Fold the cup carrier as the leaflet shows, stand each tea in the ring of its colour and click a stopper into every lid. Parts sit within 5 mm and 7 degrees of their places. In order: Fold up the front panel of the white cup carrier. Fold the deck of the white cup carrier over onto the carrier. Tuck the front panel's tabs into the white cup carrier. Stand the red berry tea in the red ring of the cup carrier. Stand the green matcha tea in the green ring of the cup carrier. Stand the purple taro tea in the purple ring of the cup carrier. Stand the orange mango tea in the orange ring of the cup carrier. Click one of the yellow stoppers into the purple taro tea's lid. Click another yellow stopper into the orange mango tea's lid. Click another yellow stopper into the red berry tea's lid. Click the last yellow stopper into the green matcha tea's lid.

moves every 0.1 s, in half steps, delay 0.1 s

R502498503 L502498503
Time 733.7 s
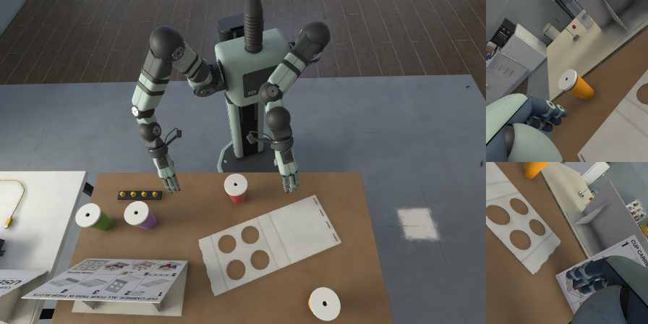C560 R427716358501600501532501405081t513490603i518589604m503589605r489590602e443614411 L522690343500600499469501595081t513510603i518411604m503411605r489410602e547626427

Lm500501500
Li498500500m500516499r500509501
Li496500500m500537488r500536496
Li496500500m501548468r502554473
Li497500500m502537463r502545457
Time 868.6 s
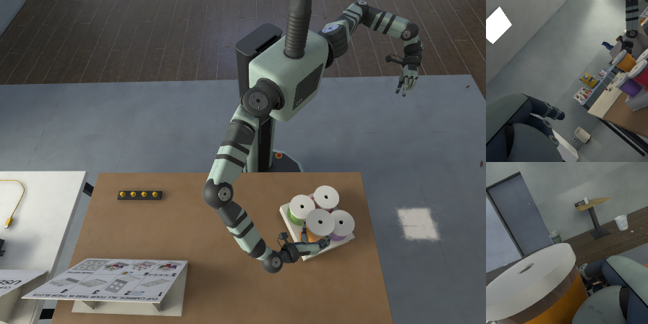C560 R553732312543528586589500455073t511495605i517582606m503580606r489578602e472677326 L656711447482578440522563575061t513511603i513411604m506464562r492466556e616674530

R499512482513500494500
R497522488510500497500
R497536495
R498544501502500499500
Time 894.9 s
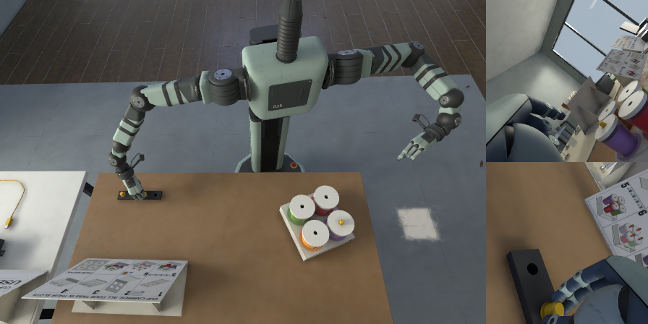C560 R375768364501600500543500410012t513525605i518550606m504547606r489543602e403671416 L634711370451578462562563547061t513511603i513411604m506464562r492466556e650674460

R499476503t501511496i500493497m500497498
R501460502t501512496i500491497m500496498
R501450502
R501462502
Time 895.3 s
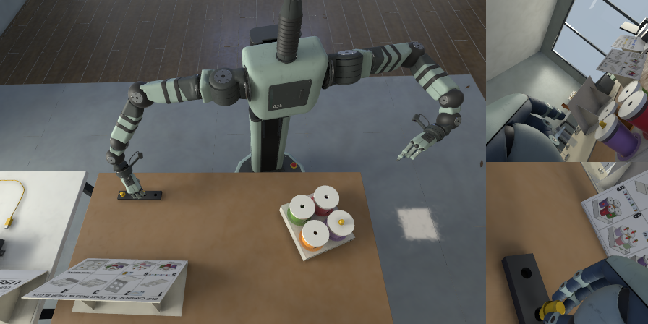C560 R375762365500600500543500410009t513527604i518550605m503548605r489543602e403667418 L634711370451578462562563547061t513511603i513411604m506464562r492466556e650674460

hold
hold
hold
R500498500
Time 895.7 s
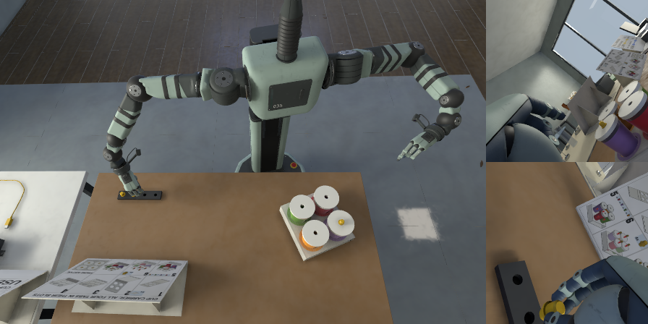C560 R375758365500600500544500410009t513528604i518550606m503548605r489543602e403663420 L634711370450578462562563547061t513511603i513411604m506464562r492466556e650674460

R500492500
R503458501
R508424502
R530418496
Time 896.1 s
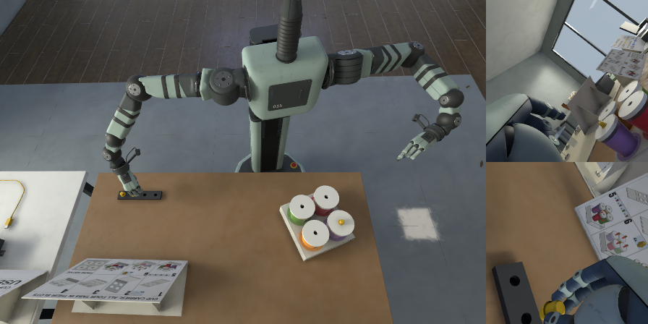C560 R375755364500600500544500410009t513528604i518550606m503548605r489543602e403661421 L634711370451578462562563547061t513511603i513411604m506464562r492466556e650674460

R559434486
R594456474
R618470467t501513496i499490496m500496498
R628480465t501514495i499489496m500495498
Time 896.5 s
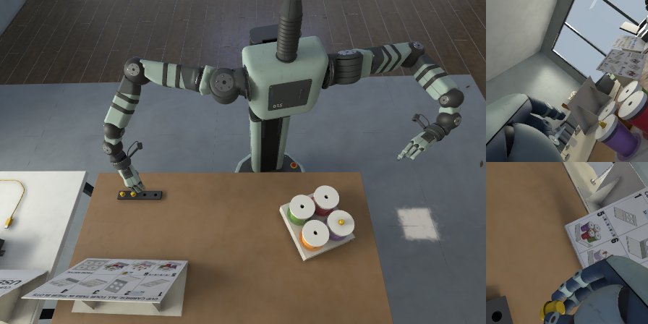C560 R386741361500600500544500410009t513528604i518550606m503548605r489543602e405651429 L634711370451578462562563547061t513511603i513411604m506464562r492466556e650674460

R630484464t502516495i498488496
R630484464
R628484465
R628486465
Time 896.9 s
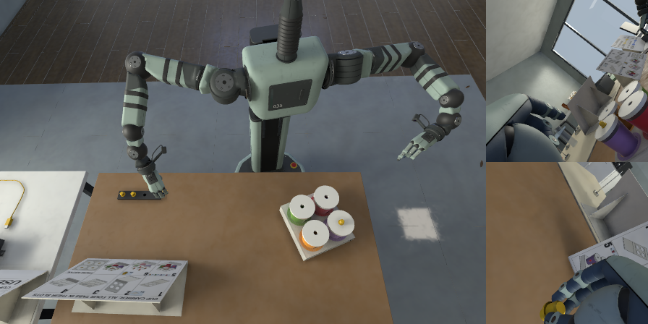C560 R413737353500600500544500410008t512528604i517550606m503548605r489543602e405649432 L634711370451578462562563547061t513511603i513411604m506464562r492466556e650674460

R627486463
R627486463
R627486466
R627486466t501514495
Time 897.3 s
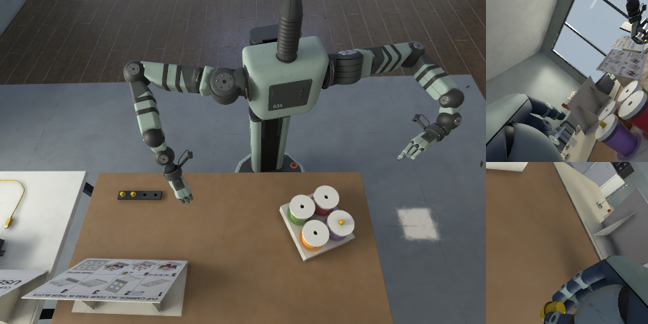C560 R440734345500600500544500410008t512528604i517550606m503548605r489543602e404653424 L634711370451578462562563547061t513511603i513411604m506464562r492466556e650674460

R628484465t501515495i500487495
R627484466
R628484465t501513496i500489496m501496498
R628486465501500502500t501510497i499491497
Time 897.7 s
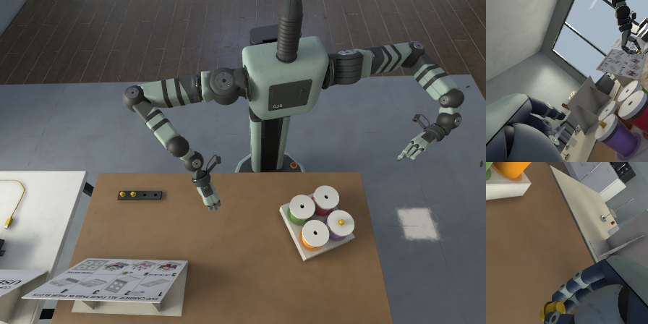C560 R466731338500600500544500410008t512528604i518549606m503548605r489543602e404663402 L634711370451578462562563547061t513511603i513411604m506464562r492466556e650674460

R627484466e583542347
R628484465m500497499
R628486468
R628484468e622476385
